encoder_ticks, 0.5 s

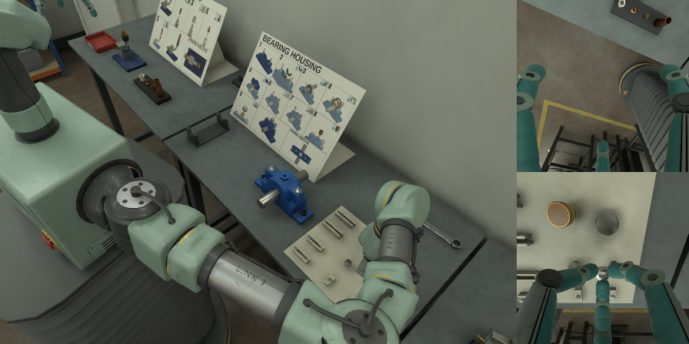R joints 84 88 -90 104 -123 101 -65, 357 -538 52, 0 0 -100, -66 -75 0, 13, tips 0 -15 145, 13 7 145, -12 7 145. L joints 155 70 -132 80 -135 149 -104, 379 553 325, 0 0 -100, 65 -76 0, 142, tips 0 82 147, 71 -41 147, -71 -41 147. Torso joints 355. Base. Camera -93 -565 792, 52 41 -75, 62 -78 0
3006,3055,1022,3227,648,3201,1310,13,0,-15,145,13,7,145,-12,7,145,3807,2844,548,2964,512,3740,863,142,0,82,147,71,-41,147,-71,-41,147,355,0,0,2048

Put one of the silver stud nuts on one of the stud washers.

3099,2999,1112,3293,575,3460,1019,0,0,-12,144,9,5,143,-9,5,143,3802,2847,551,2967,513,3736,868,142,0,82,147,71,-41,147,-71,-41,147,357,0,0,2048
